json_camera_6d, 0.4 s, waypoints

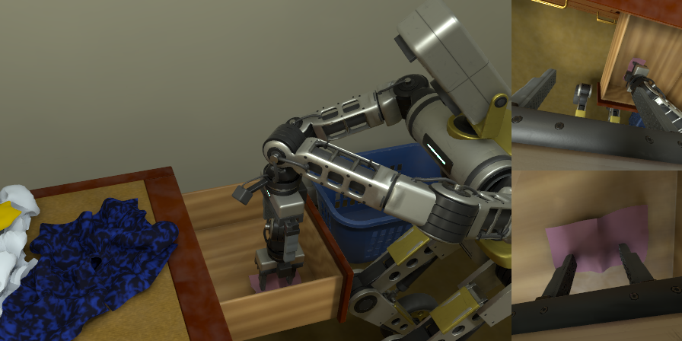R 51 283 1631, -6 71 70, 95 -17 26, 61. L 44 121 1234, -3 78 62, -31 -60 74, 110. Camera 1802, 3 -78 -62
{"right": {"position": [0.051, 0.283, 1.631], "rotation": [-0.300, -0.681, 0.668, 0.952, -0.167, 0.257], "gripper": 0.061}, "left": {"position": [0.044, 0.121, 1.234], "rotation": [-0.952, 0.170, -0.255, -0.306, -0.599, 0.740], "gripper": 0.110}}

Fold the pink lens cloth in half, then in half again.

{"right": {"position": [0.052, 0.285, 1.634], "rotation": [-0.304, -0.677, 0.671, 0.951, -0.171, 0.258], "gripper": 0.052}, "left": {"position": [0.043, 0.121, 1.234], "rotation": [-0.952, 0.171, -0.255, -0.306, -0.599, 0.740], "gripper": 0.110}}
